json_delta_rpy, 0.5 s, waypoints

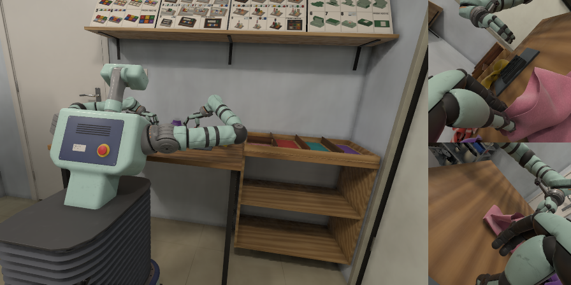R 486 -249 901, 1 18 -98, 0 98 18, 35, tips 12 15 104, 18 63 105, 4 64 105. L 573 3 881, 0 -37 -93, -1 93 -37, 0, tips 12 -33 106, 17 -44 106, 5 -42 107. Base. Camera -640 -545 1158, 95 13 -27, 15 -99 6

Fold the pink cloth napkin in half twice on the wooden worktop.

{"right": {"position": {"x": 0.4, "y": -0.1, "z": -0.1}, "thumb": {"thumb_x": 0.1, "thumb_y": -0.3, "thumb_z": 0.0}, "index": {"index_x": 0.0, "index_y": 0.1, "index_z": 0.0}, "middle": {"middle_x": 0.0, "middle_y": 0.1, "middle_z": 0.0}}, "left": {"position": {"x": 1.3, "y": 23.7, "z": -25.8}, "rotation": {"roll": -2.9, "pitch": 0.0, "yaw": 0.1}, "thumb": {"thumb_x": 2.7, "thumb_y": -25.1, "thumb_z": -8.7}, "index": {"index_x": -0.3, "index_y": 16.1, "index_z": -6.1}, "middle": {"middle_x": -0.5, "middle_y": 7.8, "middle_z": -4.0}}, "base": {"forward": 0.0, "left": 0.2, "turn_left": 0.0}}
